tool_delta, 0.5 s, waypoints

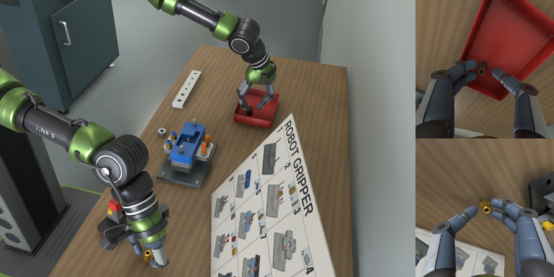R -102 661 389, -5 100 7, -64 -9 77, 24, tips 0 -21 145, 12 20 147, -12 20 146. L 160 654 903, -9 100 -1, 99 9 11, 26, tips 0 22 145, 12 -21 147, -12 -21 146. Base. Camera 692, 2 66 75, 100 -3 0

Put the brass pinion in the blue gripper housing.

R500500500500500500482t500510500i500490500m500490500 L500500500500500500501t500500500i500500500m500500500 B500500500
